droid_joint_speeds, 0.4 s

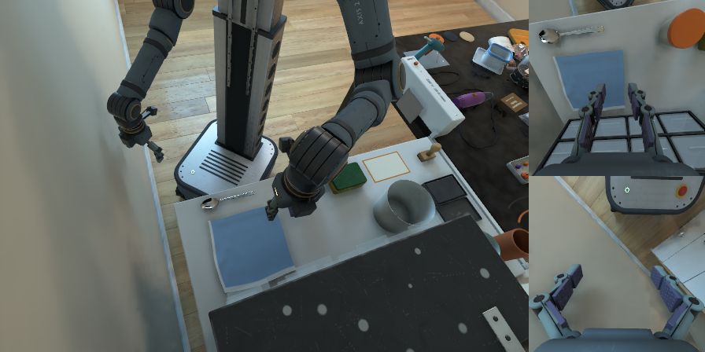R joints -14 -10 82 -10 -68 2, 314 -154 614, 0 0 -100, 0 100 0, 106. L joints 2 40 111 45 -108 54, 415 342 907, -1 -4 -100, -63 77 -2, 38. Torso joints 763. Camera 655 334 1450, -48 -10 -87, -42 90 13

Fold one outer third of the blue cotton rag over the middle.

[0.00, 0.00, 0.00, 0.00, 0.00, 0.00, 0.00, 0.01, -0.20, -0.29, -0.31, 0.17, -0.14, 0.64, 0.000]
